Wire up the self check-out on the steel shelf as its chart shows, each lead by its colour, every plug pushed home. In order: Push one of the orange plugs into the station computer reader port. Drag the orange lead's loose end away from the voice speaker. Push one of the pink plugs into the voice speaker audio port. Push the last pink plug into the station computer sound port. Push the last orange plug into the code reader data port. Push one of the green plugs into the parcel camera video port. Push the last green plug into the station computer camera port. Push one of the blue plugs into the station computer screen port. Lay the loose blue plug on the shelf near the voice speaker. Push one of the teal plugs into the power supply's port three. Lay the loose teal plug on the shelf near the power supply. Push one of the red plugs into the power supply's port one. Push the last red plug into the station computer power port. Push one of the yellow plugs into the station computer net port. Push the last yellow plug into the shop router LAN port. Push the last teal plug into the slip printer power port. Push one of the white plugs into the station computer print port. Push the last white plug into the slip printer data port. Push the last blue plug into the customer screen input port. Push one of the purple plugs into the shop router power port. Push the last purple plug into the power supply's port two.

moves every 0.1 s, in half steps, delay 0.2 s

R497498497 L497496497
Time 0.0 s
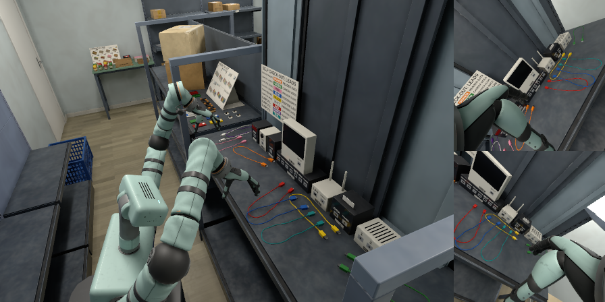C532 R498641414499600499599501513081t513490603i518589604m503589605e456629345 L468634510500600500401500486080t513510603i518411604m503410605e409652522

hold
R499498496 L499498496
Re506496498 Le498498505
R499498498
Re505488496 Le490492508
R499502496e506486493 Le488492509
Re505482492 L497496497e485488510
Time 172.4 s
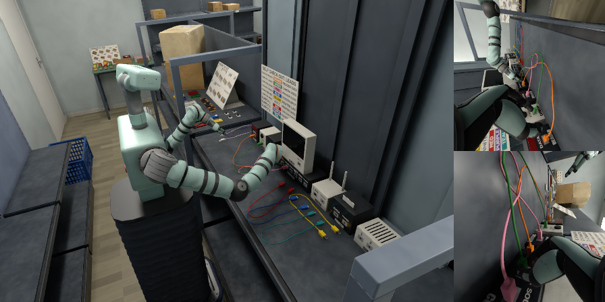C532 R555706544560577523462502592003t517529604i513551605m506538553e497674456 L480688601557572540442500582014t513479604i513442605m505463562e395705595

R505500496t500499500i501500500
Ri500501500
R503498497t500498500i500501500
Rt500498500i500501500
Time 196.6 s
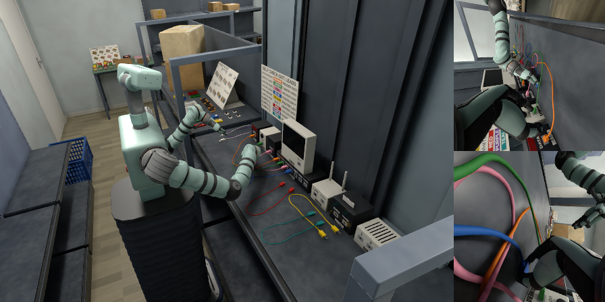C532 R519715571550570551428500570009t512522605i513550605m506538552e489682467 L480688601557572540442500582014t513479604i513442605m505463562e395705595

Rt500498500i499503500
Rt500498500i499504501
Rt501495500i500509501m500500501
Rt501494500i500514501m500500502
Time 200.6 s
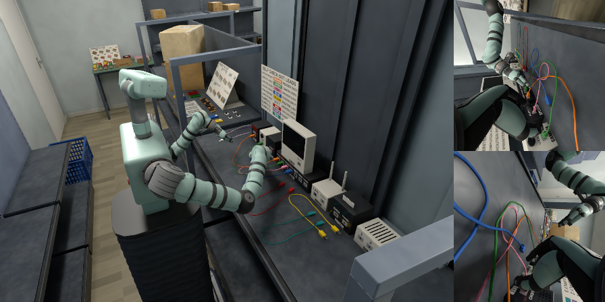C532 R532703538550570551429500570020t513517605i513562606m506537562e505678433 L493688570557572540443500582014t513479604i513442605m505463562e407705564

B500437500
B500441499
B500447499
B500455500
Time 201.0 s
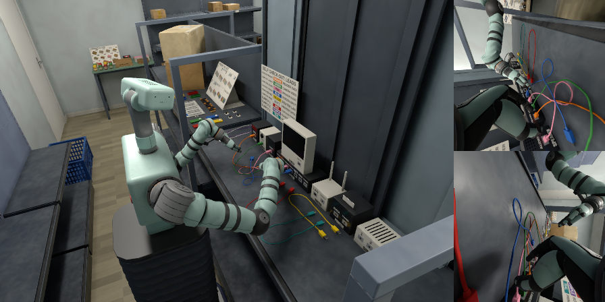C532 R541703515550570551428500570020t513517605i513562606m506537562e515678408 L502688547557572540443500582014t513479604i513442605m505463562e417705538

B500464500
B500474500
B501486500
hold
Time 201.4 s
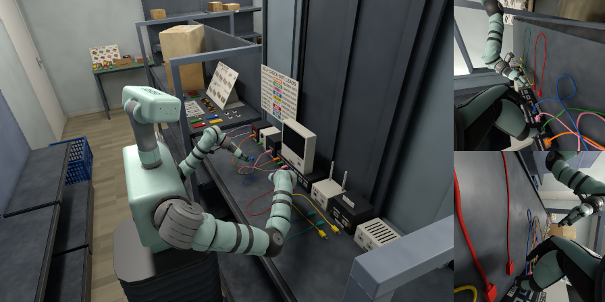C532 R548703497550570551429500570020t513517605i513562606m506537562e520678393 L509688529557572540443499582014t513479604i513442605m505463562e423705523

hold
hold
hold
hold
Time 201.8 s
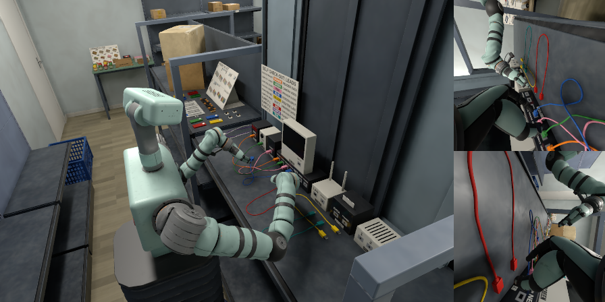C532 R548703497550571550429501570020t513517605i513562606m506537562e521678392 L509689528557572540443500582014t513479604i513442605m505463562e424705522

hold
hold
hold
hold
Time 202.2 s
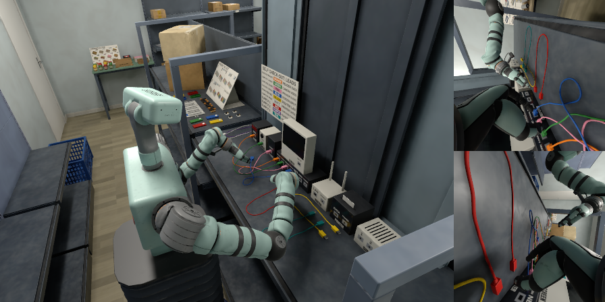C532 R549703496550570551429500570020t513517605i513562606m506537562e521678392 L509688528557572540443500582014t513479604i513442605m505463562e424705522

R504494488500502500500t500502500i500498500
R512490470500504500500
R522484447500508500500
R532478428502512499500
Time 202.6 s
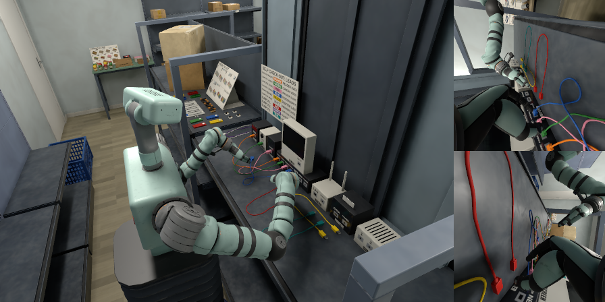C532 R550702494551571550430501571019t513518605i513561606m506537562e522678389 L509688528557572540443500582014t513479604i513442605m505463562e424705522

R539480417502512499500
R542482413500514500500
R542484413500514500500
R542488413500514500500
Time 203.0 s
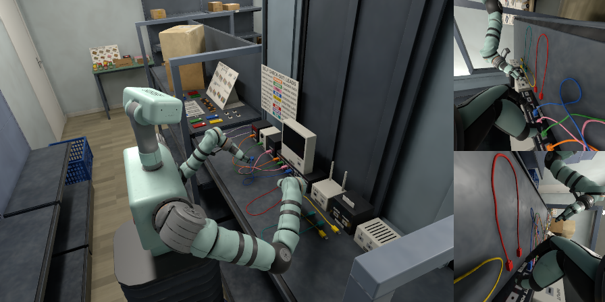C532 R557699479555570546436500577017t513519605i513560606m506537562e523677374 L509688528557572540443500582014t513479604i513442605m505463562e423705522

R542494413500514500500
R542500413500514500500
R541506418500514500500
R534510427500512500500
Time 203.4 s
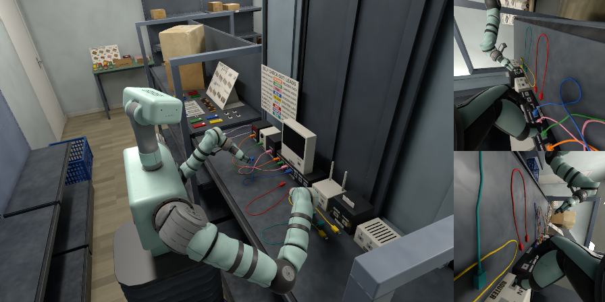C532 R568698457560570539446500584017t513519605i513560606m506537562e522676360 L509688528557572540443500582014t513479604i513442605m505463562e424705522

R524510446500510500500
R515506466e490508485
R507502485
R500500496500502500500
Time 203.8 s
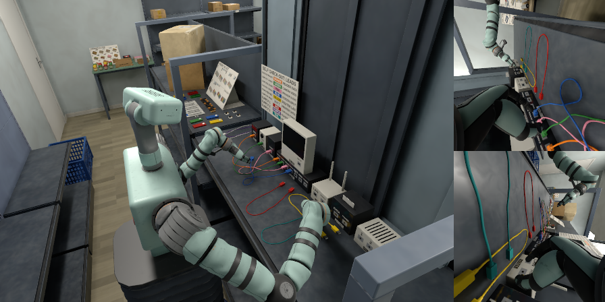C532 R574700445562570535451500587017t513519605i513560606m506537562e519677352 L509688528557572540443500582014t513479604i513442605m505463562e424705522

hold
hold
hold
hold
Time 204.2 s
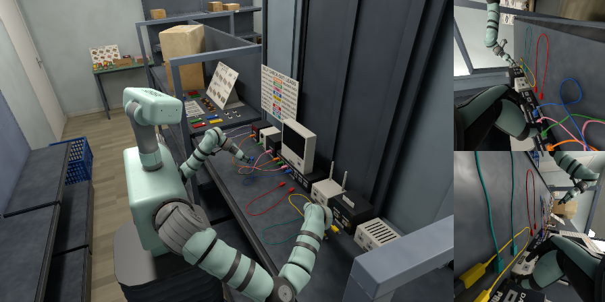C532 R575700444563570534452500588017t513519605i513560606m506537562e519677352 L509688528557572540443500582014t513479604i513442605m505463562e424705522

hold
R496496501
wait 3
R503508501500504500500
R508522503500510500500
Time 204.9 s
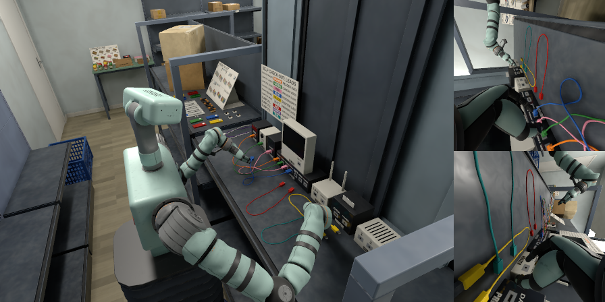C532 R575700444563570534452500588017t513519605i513560606m506537562e519677352 L509688528557572540443500582014t513479604i513442605m505463562e424705522

R511538506500516500500
R513546506498520501500
R508542503499516498500
R503534501499508498500
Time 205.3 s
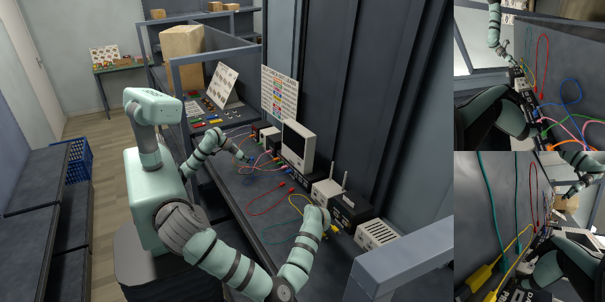C532 R577707445565570528460500592017t513519605i513560606m506537562e517681355 L509688528557572540443500582014t513479604i513442605m505463562e424705522

R500524500
R498514501
R497504499
hold
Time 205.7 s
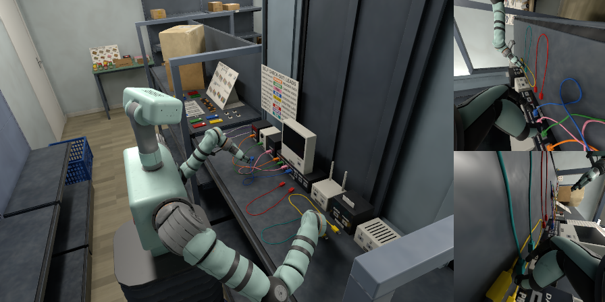C532 R578714446567570524465501594017t513519605i513560606m506537562e516684356 L509688528557572540443500582014t513479604i513442605m505463562e424705522

hold
Rt500503500i500496500
Rt500506500i500494500
Ri500494500
Rt500505500i500494500
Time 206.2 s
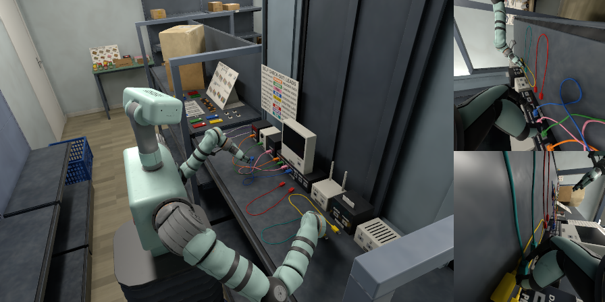C532 R578715446567570524465501594015t513520605i513559606m506537562e516684356 L509688528557572540443500582014t513479604i513442605m505463562e424705522

Rt500505500i500494500
Rt500505500i501494500
Rt500505500i501493500
Rt500506498i501493498
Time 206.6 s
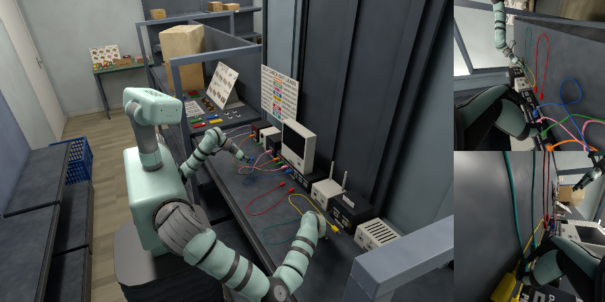C532 R578715446567570524465501594006t513526605i513552606m506537562e516684356 L509688528557572540443500582014t513479604i513442605m505463562e424705522

Rt501512496i502487495m500500498
Rt502517493i503483492m500500497
hold
Rt502518493i503483493m500500497
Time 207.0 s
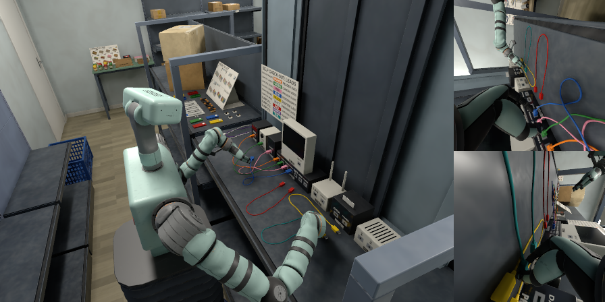C532 R578715446567570524465501594004t513527605i513550606m506537560e516684356 L509688528557572540443500582014t513479604i513442605m505463562e424705522

Rt502518494m500500497
hold
hold
Rm500500498
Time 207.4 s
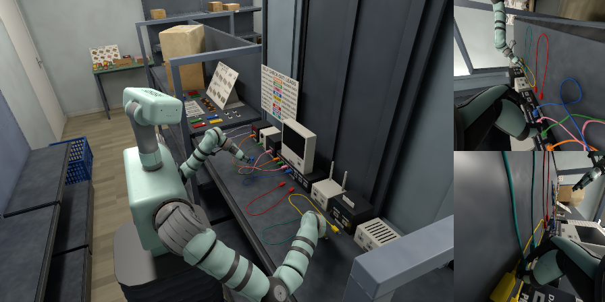C532 R578715446567570524465501594004t513527604i515550606m506537557e516684356 L509688528557572540443500582014t513479604i513442605m505463562e424705522

hold
hold
R499492496t503517494m500500498
R501482491
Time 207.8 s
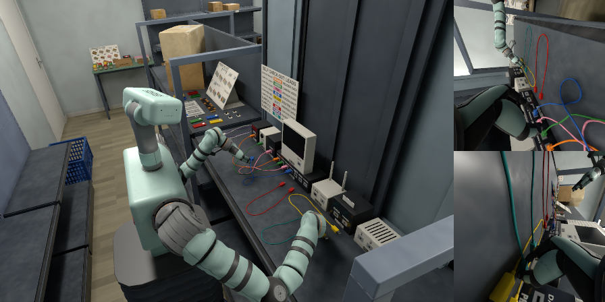C532 R578714446567570524465501594004t513527604i515550606m506537555e516684356 L509688528557572540443500582014t513479604i513442605m505463562e424705522

R506466476
R510456460
R517454442
R520456428
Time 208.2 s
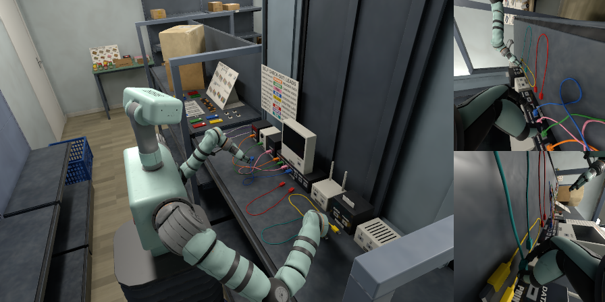C532 R580709441567570524465501594004t513527604i516550606m506537554e517680352 L509688528557572540443500582014t513479604i513442605m505463562e424705522

R523464421t504518494m500501499
R526472417
R526478415
R525484413
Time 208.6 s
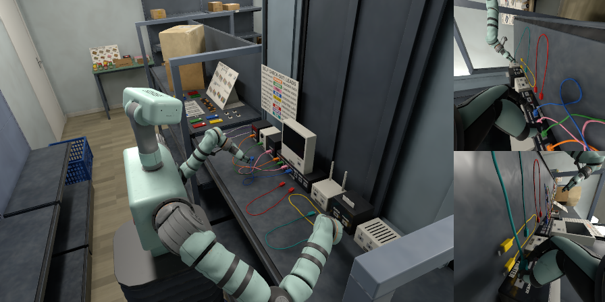C532 R585701424567570524465500594004t513527604i516550606m506538553e515674341 L509688528557572540443500582014t513479604i513442605m505463562e424705522

R531488413
R538490415500500500500
R541496422
R539500434500500500500
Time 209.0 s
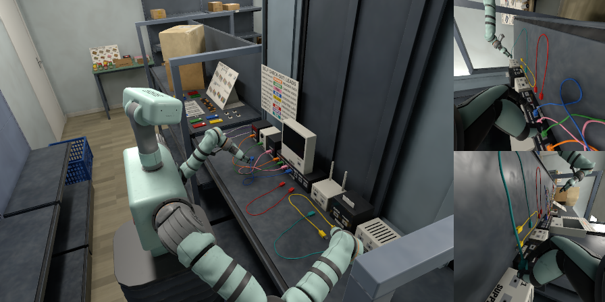C532 R592699405567570525465500594004t514527604i516550606m506538553e513670334 L509688528557572540443500582014t513479604i513442605m505463562e424705522

R532500456
R522500474t504517494
R509498490
hold
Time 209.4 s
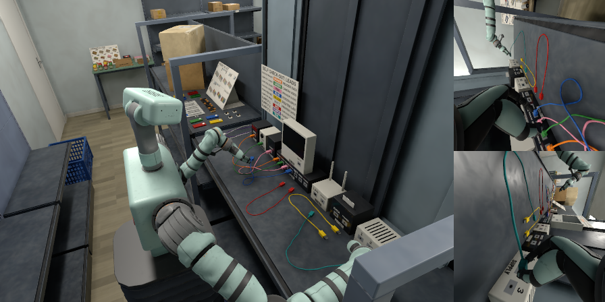C532 R600700394566570525465500594004t514527604i516550606m506538553e514670336 L509688528557572540443500582014t513479604i513442605m505463562e424705522

hold
hold
R497498499
hold
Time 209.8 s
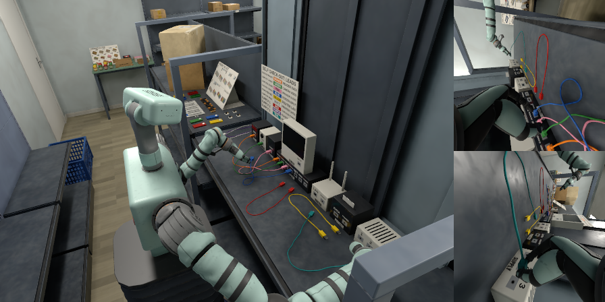C532 R600699394567570525465500594004t516527605i516550606m506538553e514669336 L509688528557572540443500582014t513479604i513442605m505463562e424705522

hold
hold
hold
R505508502501498497500
R514520503503496497500
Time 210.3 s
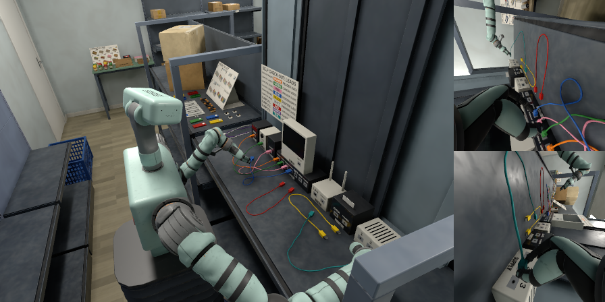C532 R600700394567570525465500594004t516527605i516550606m506538553e514669336 L509688528557572540443500582014t513479604i513442605m505463562e424705522

R520524507503496497500
R521524509503496497500
R518514508
R511504506
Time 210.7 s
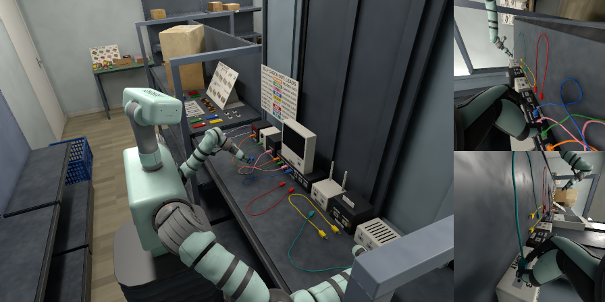C532 R605705395567568529462499592004t516527605i516550606m506538553e517672342 L509688528557572540443500582014t513479604i513442605m505463562e424705522

hold
R498496501
hold
hold
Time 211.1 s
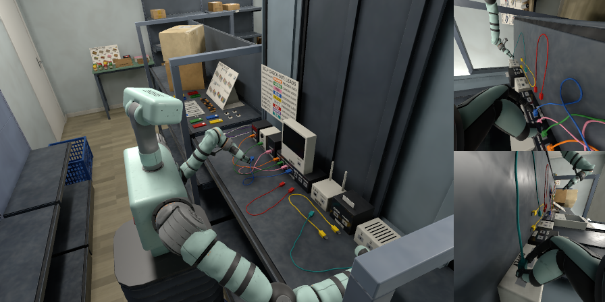C532 R607706396568568529462499592004t516527605i516550606m506538553e518672344 L509688528557572540443500582014t513479604i513442605m505463562e424705522

hold
R500496500
R504496500
R507496502
R510494505
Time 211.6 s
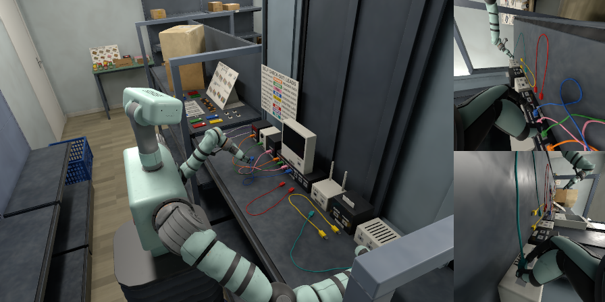C532 R607706396568568529462499592004t516527605i516550606m506538553e519672345 L509688528557572540443500582014t513479604i513442605m505463562e424705522

R510494505
R507496506
R503496503
hold
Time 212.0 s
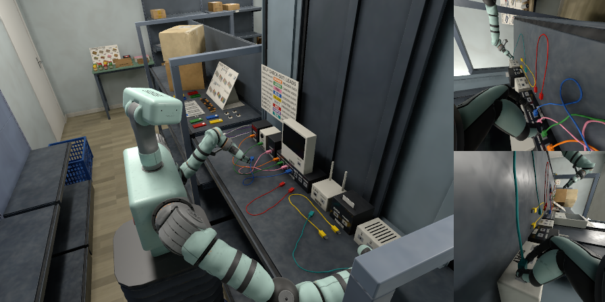C532 R609706397567568529462499592004t516527605i516550606m506538553e521671348 L509688528557572540443500582014t513479604i513442605m505463562e424705522

hold
R509498501t500520492i501479491
R516500502499498498500t501526489i503474487
R519498504t501527488i503473486
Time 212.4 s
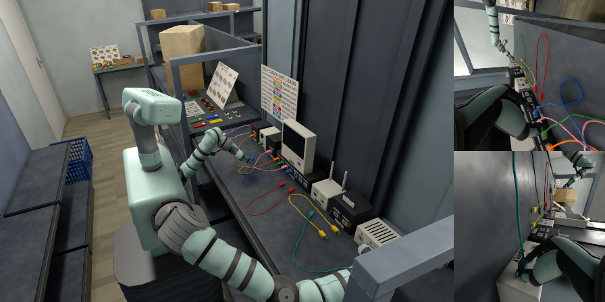C532 R610706397567568529462499592004t517527604i516550606m506538553e521671349 L509688528557572540443500582014t513479604i513442605m505463562e424705522

R519498504500498500500
R515498501t500525489
Rt498525489
Rt497524489
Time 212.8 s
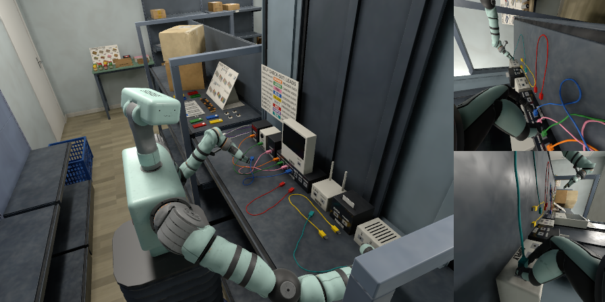C532 R611706398567568530459499591002t519529604i513550605m506538553e524669353 L509688528557572540443500582014t513479604i513442605m505463562e424705522

hold
Rt497519493i504479491
R508498499t499506498i501492498
R504498500t500499500i500501500
R504498499t500498500
Rt499498500i500501500
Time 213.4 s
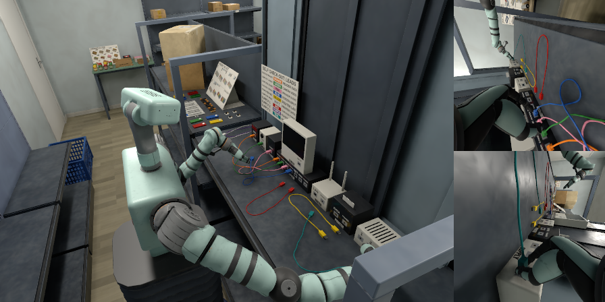C532 R612706397567568530460499591003t520529604i513552606m506538553e524669353 L509688528557572540443500582014t513479604i513442605m505463562e424705522

R499498498t500498500i500501500
Rt499494500i500505499m500500501
Rt496494500i500506499m500501503
Rt495495500i500506499m500499504
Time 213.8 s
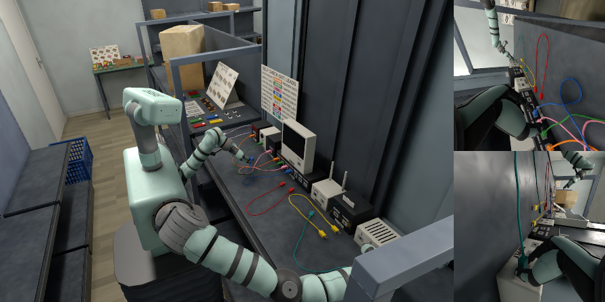C532 R612706397567568530460499592007t520526604i513554606m506538553e524669352 L509688528557572540443500582014t513479604i513442605m505463562e424705522

R493494498t495498501m500500505
R488490496t496499500i499503500m499500505
R481484494i500499500m499500505
R473478491500502500500m500499504
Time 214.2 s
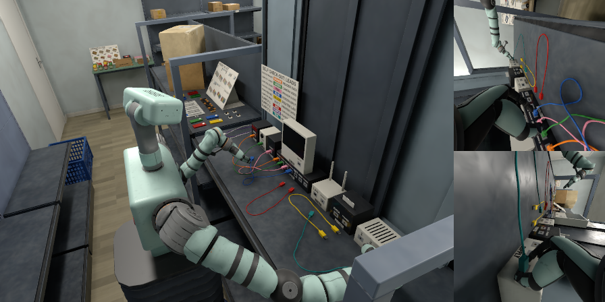C532 R612706397567568530460499592015t515521604i513560605m506538557e523670350 L509688528557572540443500582014t513479604i513442605m505463562e424705522

R464466490500504500500
R458458490500506500500
R463462493499504498500
R474472495500502500500
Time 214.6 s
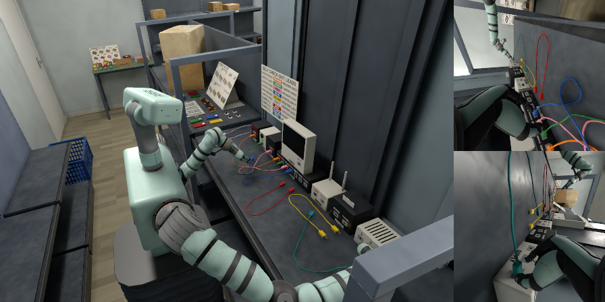C532 R604699395568568527463500593014t513521604i513559605m506537562e517670340 L509688528557572540443500582014t513479604i513442605m505463562e424705522

R489484498500502500500
hold
R498496501
hold
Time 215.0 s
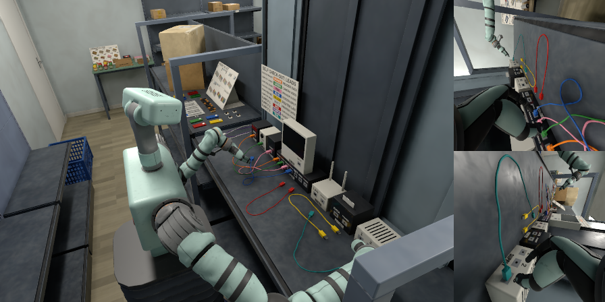C532 R601696394569568526465500594014t513521604i513559605m506537562e515669336 L509688528557572540443500582014t513479604i513442605m505463562e424705522

R494496502t500498500i500501500
R490494512500496500500
R485494527500492500500
R475494548501486502500
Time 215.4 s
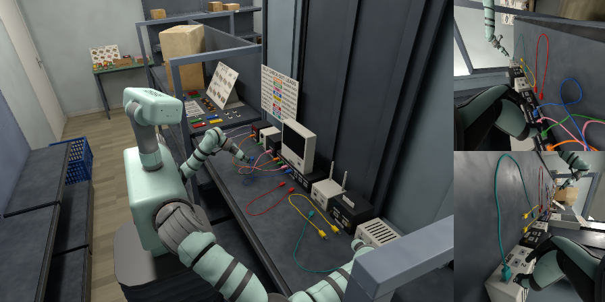C532 R601696394569568526464500593015t513520604i513559605m506537562e515669336 L509688528557572540443500582014t513479604i513442605m505463562e424705522

R466492569501482502500
R460490581498478501500
R457490589498476501500
R455492590501476502500
